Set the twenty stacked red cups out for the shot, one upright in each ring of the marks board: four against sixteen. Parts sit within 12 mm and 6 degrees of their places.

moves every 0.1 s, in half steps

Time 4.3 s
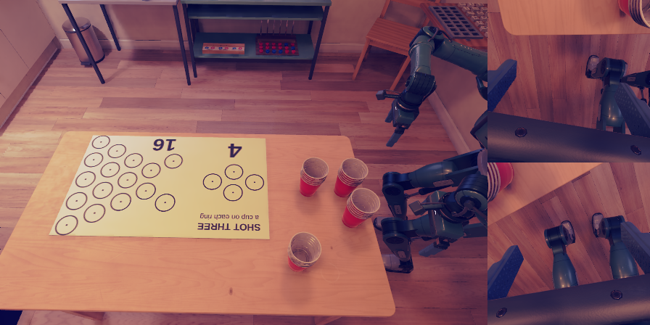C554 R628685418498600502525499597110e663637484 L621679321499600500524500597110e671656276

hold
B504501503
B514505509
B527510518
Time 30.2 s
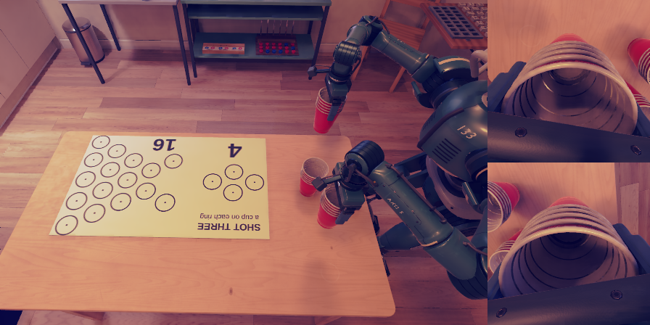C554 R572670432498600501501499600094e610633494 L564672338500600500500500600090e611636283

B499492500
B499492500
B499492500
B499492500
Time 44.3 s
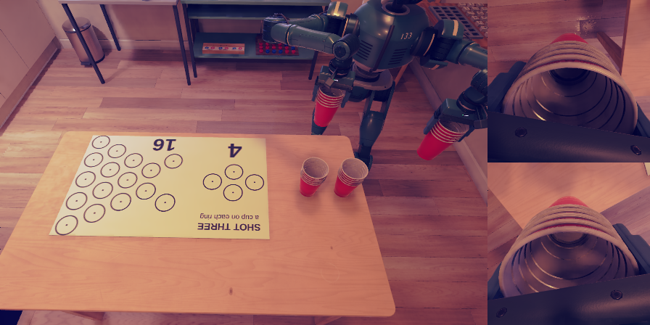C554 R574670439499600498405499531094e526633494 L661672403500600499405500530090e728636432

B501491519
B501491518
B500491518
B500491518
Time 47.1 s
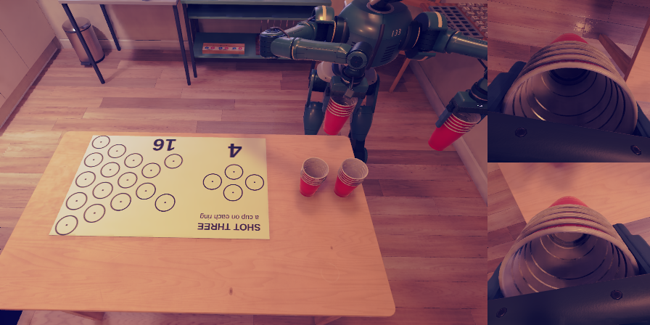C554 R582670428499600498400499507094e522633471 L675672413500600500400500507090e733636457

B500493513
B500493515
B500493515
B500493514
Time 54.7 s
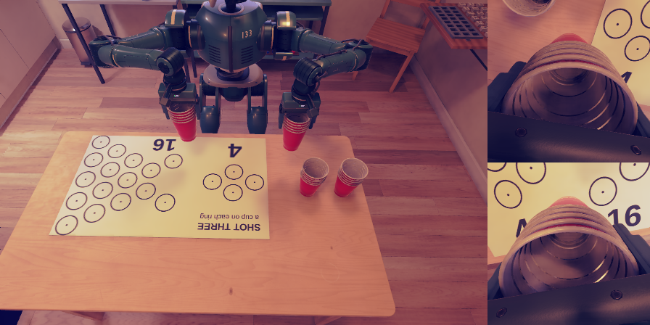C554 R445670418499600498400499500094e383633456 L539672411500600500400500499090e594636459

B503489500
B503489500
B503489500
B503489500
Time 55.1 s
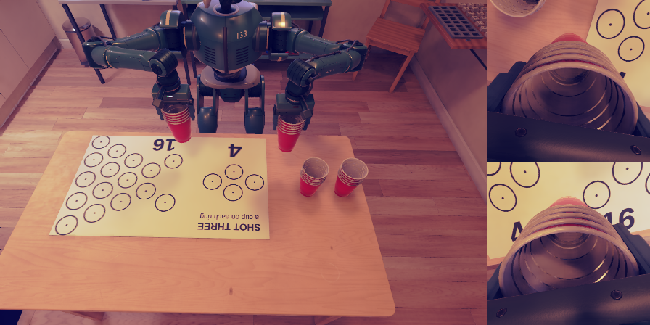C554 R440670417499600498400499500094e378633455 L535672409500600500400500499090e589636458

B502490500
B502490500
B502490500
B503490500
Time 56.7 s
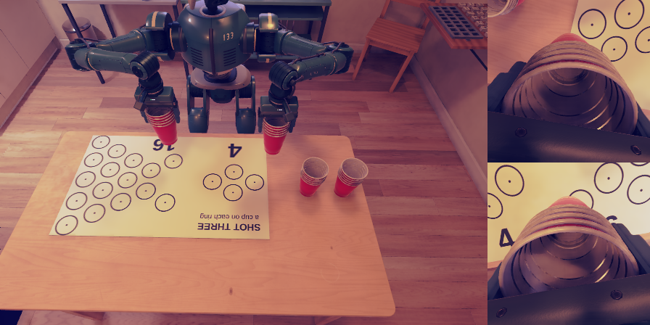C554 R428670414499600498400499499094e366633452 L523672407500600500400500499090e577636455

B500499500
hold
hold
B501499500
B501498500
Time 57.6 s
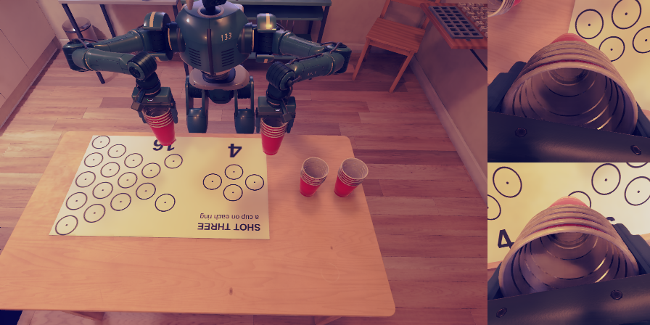C554 R426670413499600498400499499094e364633451 L521672406500600500400500499090e575636455

B501495500
B502494500
B502493500
B502492500
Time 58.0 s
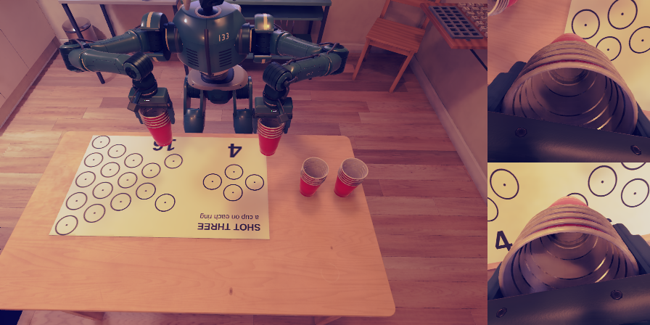C554 R424670412499600498400499499094e361633450 L518672405500600500400500499090e573636454

B502492500
B502492500
B502491500
B502490500
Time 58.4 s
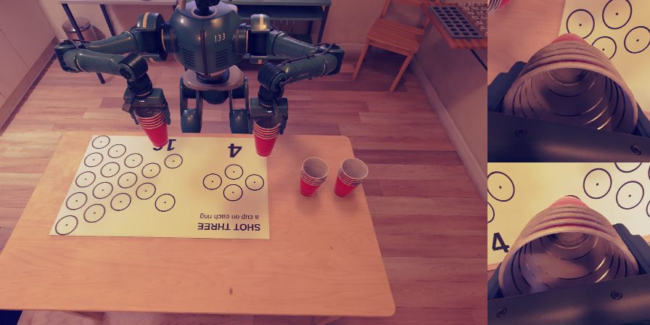C554 R420670412499600498400499499094e358633450 L515672405500600500400500499090e569636453

B503490500
B503490500
B503490500
B502489500
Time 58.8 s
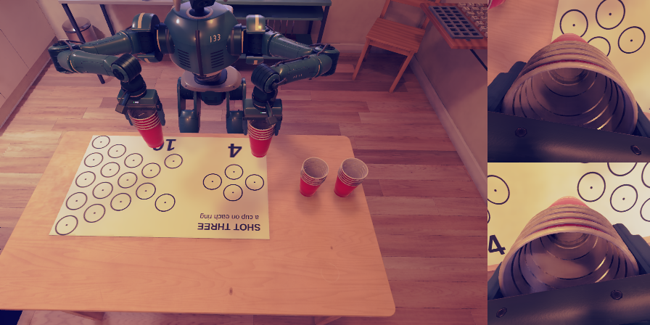C554 R416670410499600498400499499094e353633448 L510672403500600500400500499090e565636452

B502489500
B503489500
B503490500
B503489500
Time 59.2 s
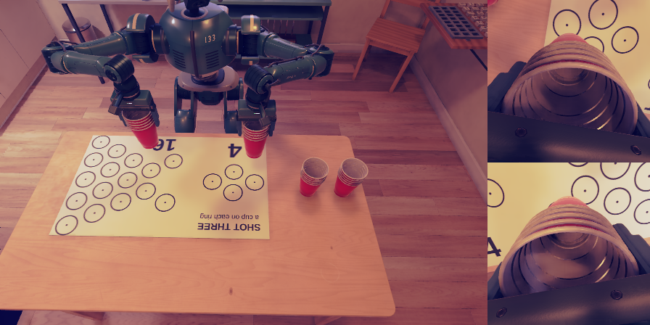C554 R411670409499600498400499499094e349633447 L506672402500600500400500499090e560636451

B503489500
B503489500
B503490500
B502490501
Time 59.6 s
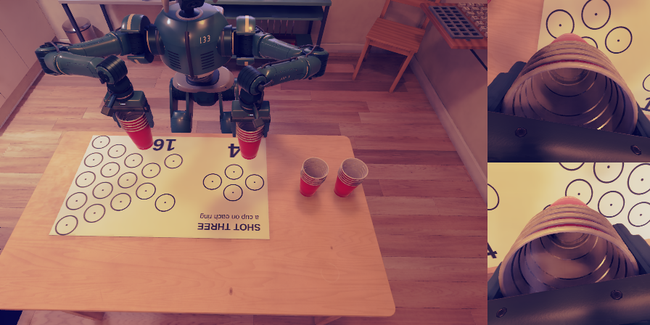C554 R406670408499600498400499499094e344633446 L501672401500600500400500499090e556636450

B502490501
B502490500
B503491499
B503491500
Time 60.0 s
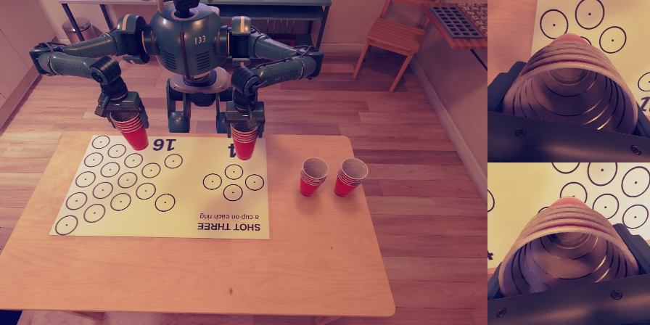C554 R402670407499600498400499499094e340633445 L497672400500600500400500499090e552636449

B502492500
B502492500
B502493500
B502494500
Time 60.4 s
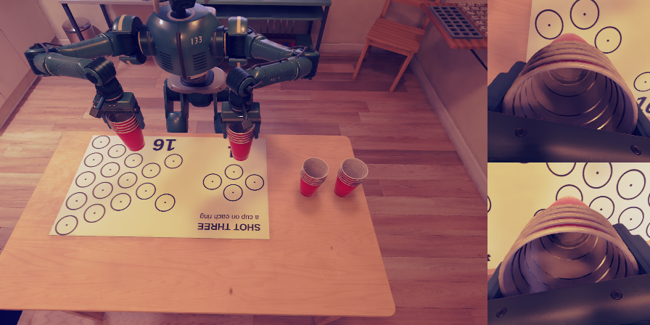C554 R399670406499600498400499499094e337633444 L494672399500600500400500499090e548636448

B501494500
B501495500
B501495500
B501496500
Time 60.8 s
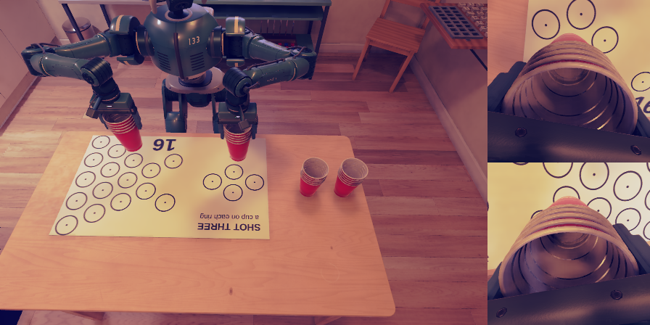C554 R397670406499600498400499499094e335633444 L492672399500600500400500499090e546636448

B501497500
hold
B500499500
hold
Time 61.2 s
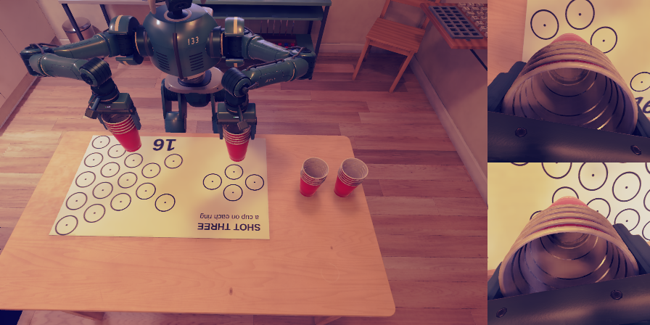C554 R396670406499600498400499499094e334633444 L491672399500600500400500499090e545636447

hold
B501499500
B501498500
B501497500
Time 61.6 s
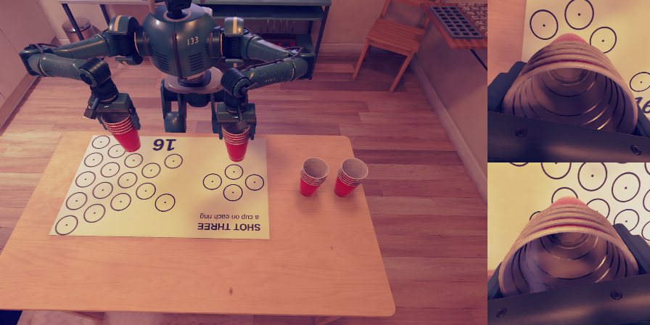C554 R396670405499600498400499499094e333633443 L491672398500600500400500499090e545636447

B501496500
B501496500
B501495500
B501495500
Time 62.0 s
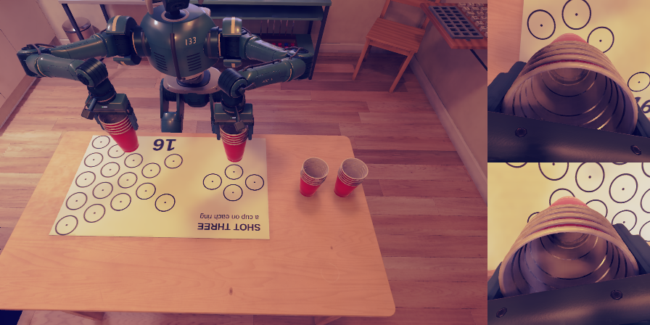C554 R394670405499600498400499499094e332633443 L489672398500600500400500499090e543636447

B501494500
B502493500
B502492500
B502492500
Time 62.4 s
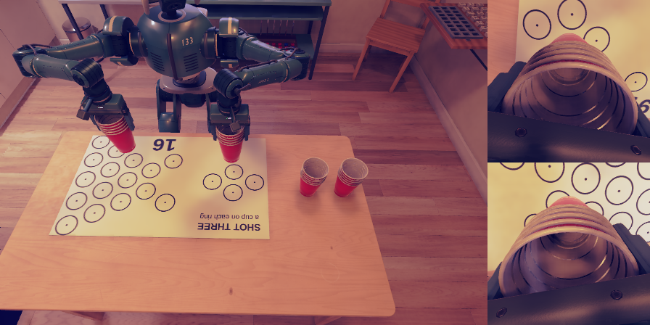C554 R391670404499600498400499499094e329633442 L486672397500600500400500499090e540636446

B502492500
B502491500
B503491500
B503490500
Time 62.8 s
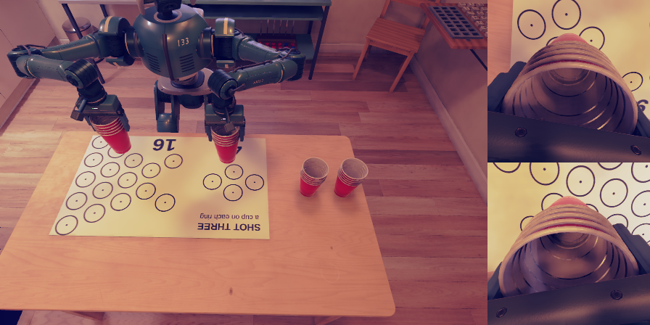C554 R387670403499600498400499499094e325633441 L482672396500600500400500499090e536636445

B503490500
B502490500
B502490500
B503489500
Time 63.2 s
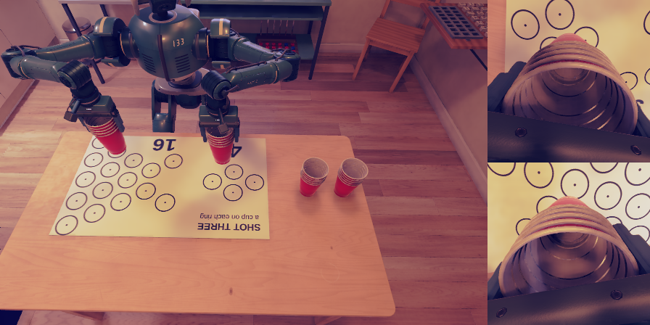C554 R383670403499600498400499499094e321633440 L478672396500600500400500499090e532636444

B503489500
B503489500
B503489501
B503489501
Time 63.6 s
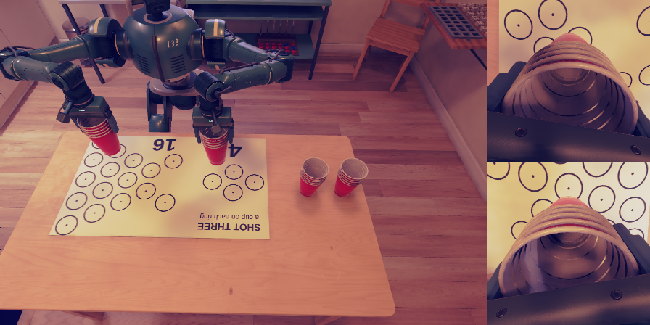C554 R378670401499600498400499499094e316633439 L473672394500600500400500498090e528636443

B503489500
B502490499
B502490500
B502490500
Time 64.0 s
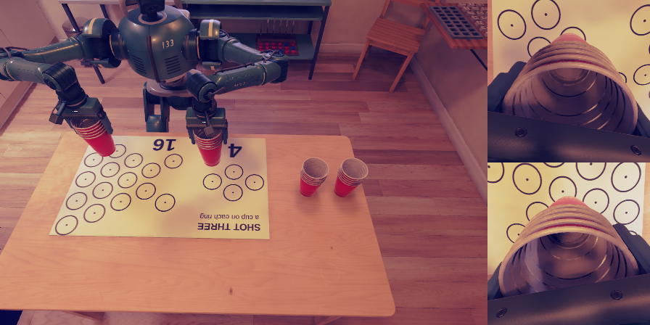C554 R374670400499600498400499499094e312633438 L469672393500600500400500499090e523636442

B503490500
B503491500
B502491500
B502492500
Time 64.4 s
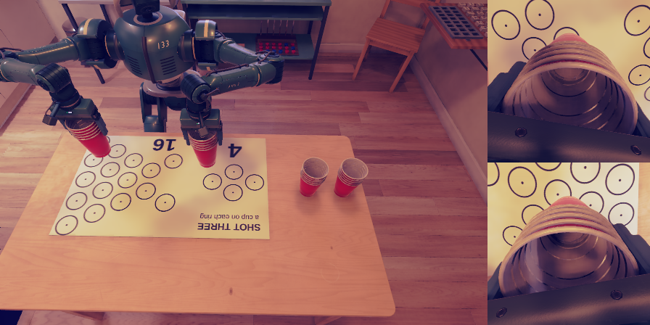C554 R370670399499600498400499499094e308633437 L465672392500600500400500499090e519636441

B502492500
B502493500
B502494500
B501494500
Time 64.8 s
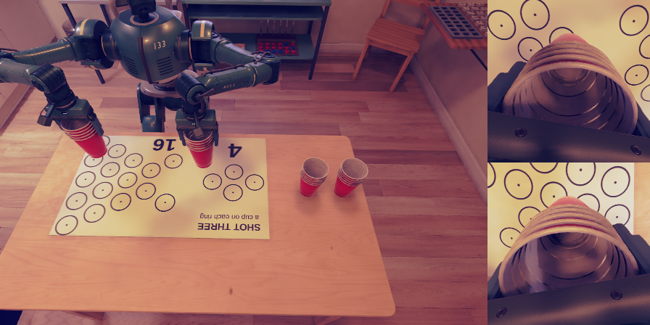C554 R367670398499600498400499499094e305633436 L462672391500600500400500499090e516636440

B501495500
B501495500
B501496500
hold
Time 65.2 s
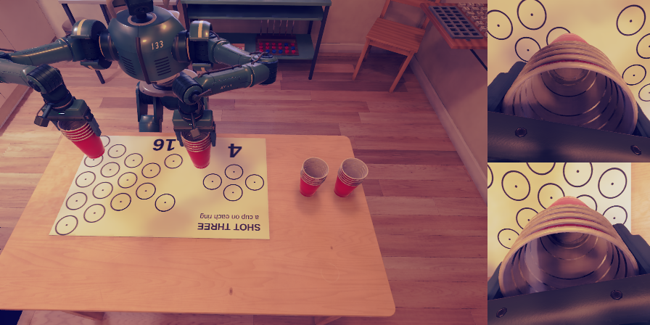C554 R365670398499600498400499499094e303633436 L460672391500600500400500499090e514636440

B501498500
hold
hold
B501496500
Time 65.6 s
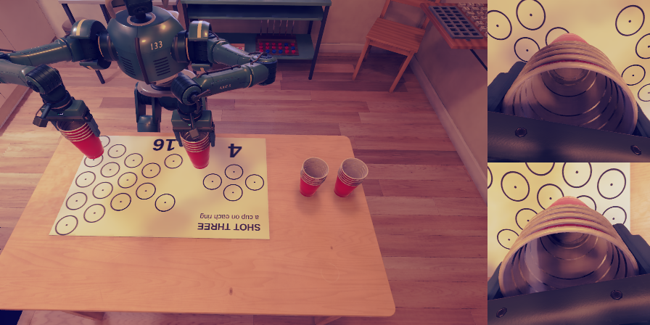C554 R365670398499600498400499499094e302633436 L459672391500600500400500499090e514636440

B503488500
B505479500
B507473500
B508471500
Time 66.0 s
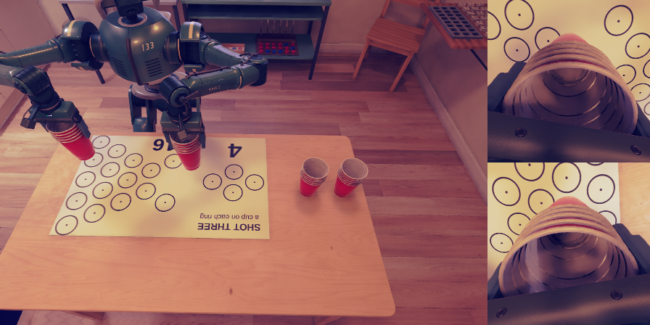C554 R356670396499600498400499499094e295633434 L450672389500600500400500499090e506636438

B507471501
B506475501
B505482500
B503491500
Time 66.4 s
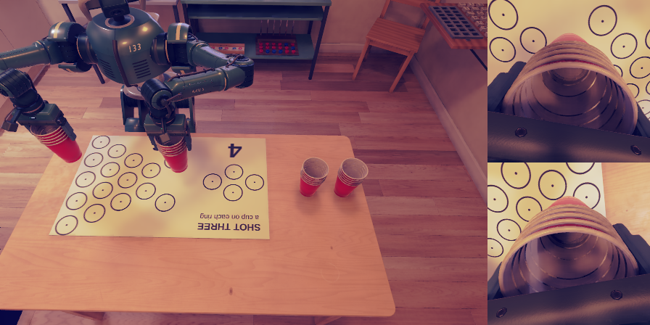C554 R346670393499600498400499499094e284633431 L441671386501600500400500498090e496636435

hold
hold
hold
hold
hold
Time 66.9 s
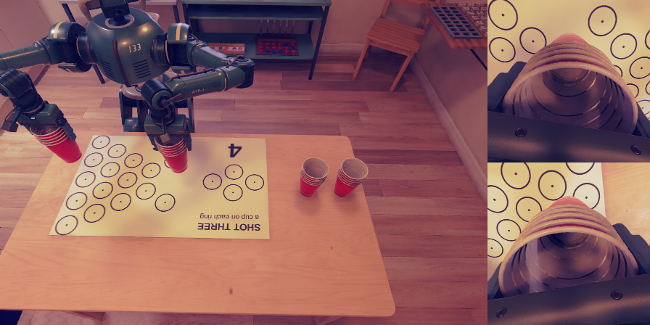C554 R346670393499600498400499499094e284633431 L441672386500600500400500498090e495636435

hold
R496502490
R492504478
R488508462
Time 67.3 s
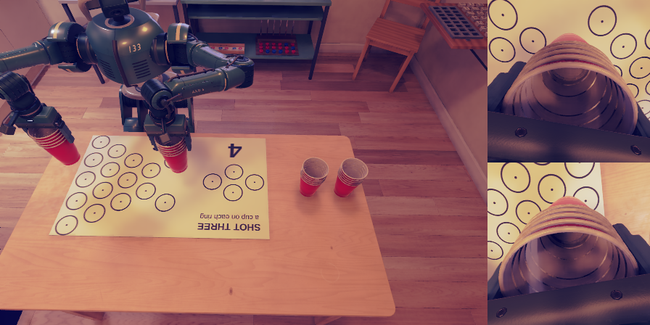C554 R345671390499600498400499499094e284633430 L441672386500600500400500498090e495636435

R486508446
R484510428
R484510416
R480514416498502500500
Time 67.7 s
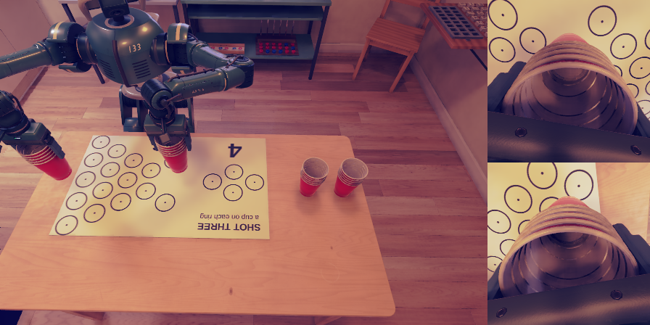C554 R342673375499600499400499499094e288635427 L441672386500600500400500498090e495636435

R476516422
R474522426
R478528428
R482538432
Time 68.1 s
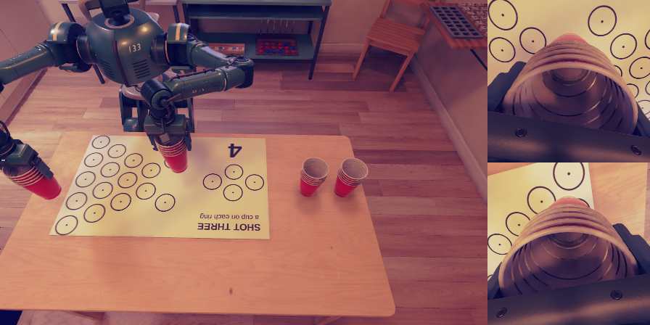C554 R337678359499600498400499500094e295637422 L441672386500600500400500498090e495636435

R484546438
R488556448
R490564460500502500500
R494570472
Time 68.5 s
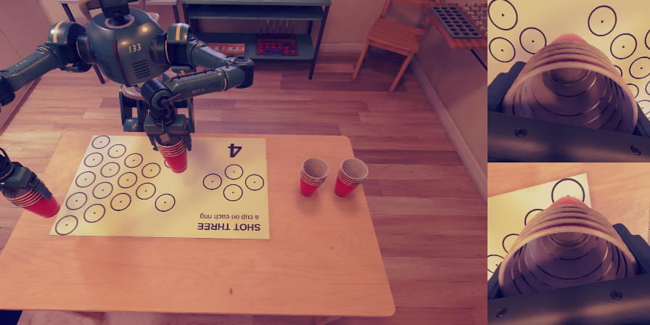C554 R334691349499600499400499501094e303643419 L441672386500600500400500498090e495636435

R496574482
R498578490
R500578496
R502570500
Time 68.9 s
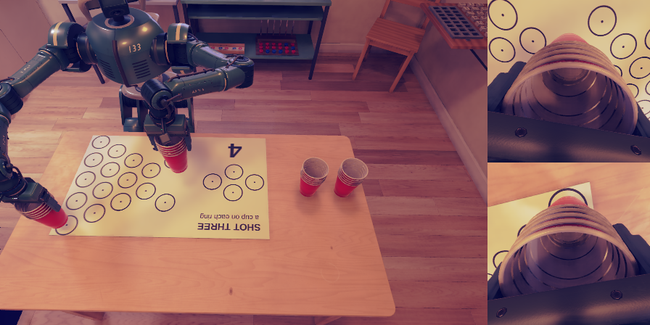C554 R334707347499600498400499501094e305650417 L441672386500600500400500498090e495636435

R502558502
R502542502
R500530502
R500520500
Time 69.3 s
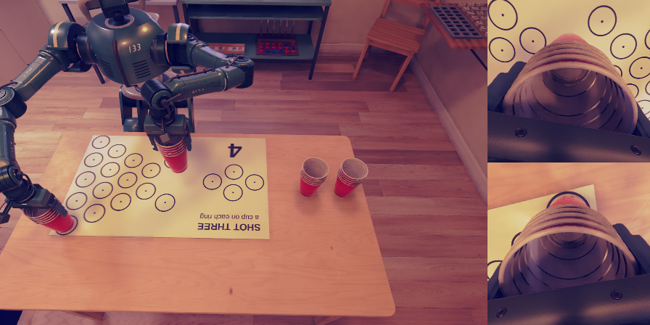C554 R334716348499600498400499501094e305655418 L441672386500600500400500498090e495636435

R500518500
hold
hold
hold
R500504500500500500514
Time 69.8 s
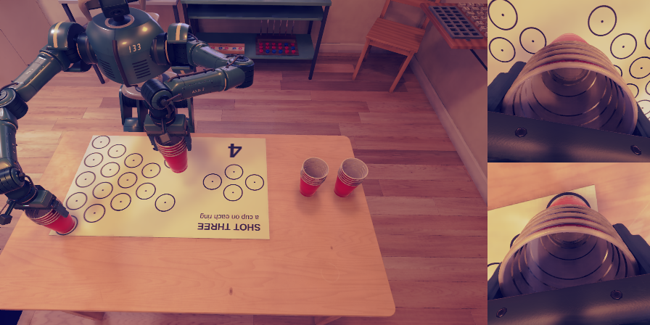C554 R334717348499600498400499501094e305656418 L441672386500600500400500498090e495636435

R500504500500500500507
hold
hold
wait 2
R498492500
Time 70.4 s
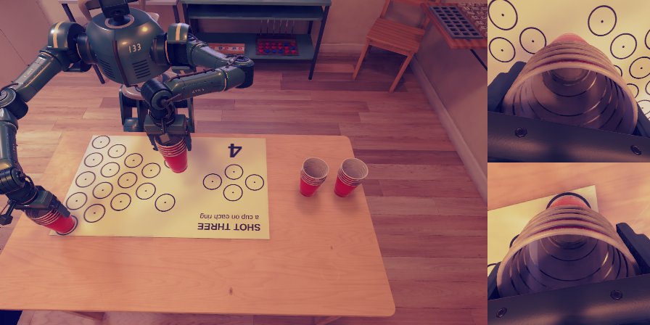C554 R334717348499600498400499501101e305656418 L441672386500600500400500498090e495636435

R498486502
R500478500
R500476500
R500476500
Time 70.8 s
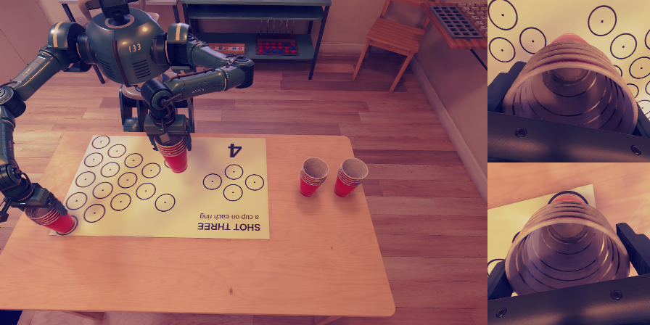C554 R334713348499600498400499501101e304655418 L441672386500600500400500498090e495636435

R500482500
R500490498
hold
hold
hold
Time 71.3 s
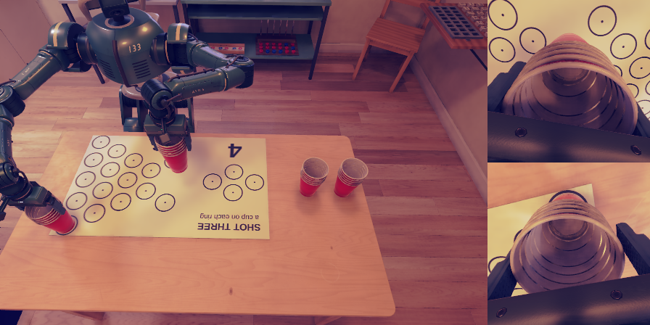C554 R334711347499600498400499501101e304653418 L441672386500600500400500498090e495636435

R500500500500500500497
R500502500500500500508
hold
R500500500500500500497
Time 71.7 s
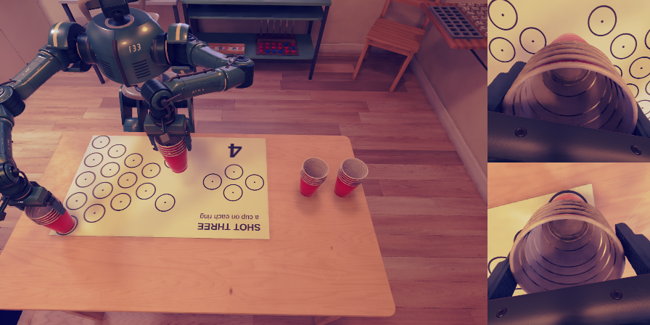C554 R334711347499600498400499501099e304653418 L441672386500600500400500498090e495636435

hold
hold
R500500500500500500497
hold
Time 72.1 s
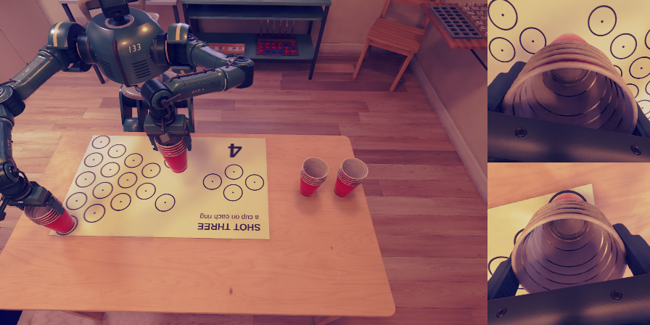C554 R334711347499600498400499501094e304653418 L441672386500600500400500498090e495636435

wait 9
R500496500
R500490500
R498486500
R498486500
